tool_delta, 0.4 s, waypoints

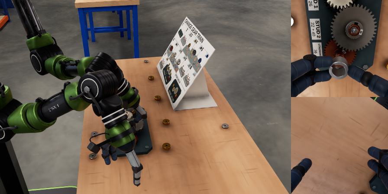R -72 569 547, 0 100 0, -67 1 74, 92, tips 0 -55 146, 12 54 147, -12 54 147. L -78 614 787, -3 100 3, 100 3 2, 20, tips 0 19 129, 12 -18 130, -12 -18 130. Base. Camera 698, -1 53 85, 100 2 0

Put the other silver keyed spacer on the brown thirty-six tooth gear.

R500500500500500500499t500500500i500501500m500500500 L501500514500501500485t500493497i500507496m500506497 B500500500
